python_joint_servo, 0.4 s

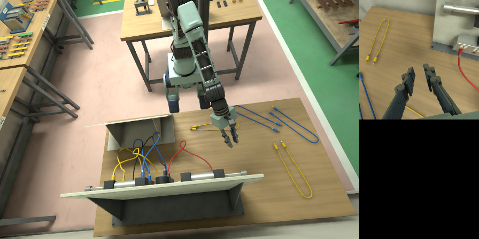R joints 0 18 17 118 16 13 -33, 560 178 170, 48 27 -83, 53 -85 3, 26. Torso joints 368. Base. Camera 819 -11 967, -46 -6 -89, 8 99 -11
arm.servo_j([0.004, 0.307, 0.290, 2.067, 0.284, 0.219, -0.581])
arm.gripper.move(0.026)
torso.move(0.368)
base.move(0.000, 0.000, 0.000)

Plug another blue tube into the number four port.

arm.servo_j([-0.059, 0.411, 0.401, 2.049, 0.277, 0.167, -0.632])
